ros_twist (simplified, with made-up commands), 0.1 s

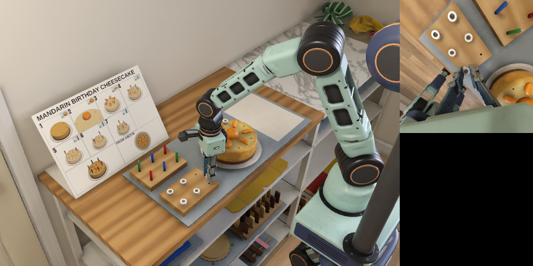R 413 163 79, 0 0 -100, 90 -43 0, 18. Base. Camera -165 855 1016, 51 -57 -65, -74 -67 1

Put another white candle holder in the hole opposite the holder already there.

twist: {linear: {x: -0.006, y: -0.007, z: 0.177}, angular: {x: 0.00, y: 0.00, z: 0.00}}
gripper: {position: 0.009}
cmd_vel: {linear: {x: 0.000, y: 0.000}, angular: {z: 0.00}}
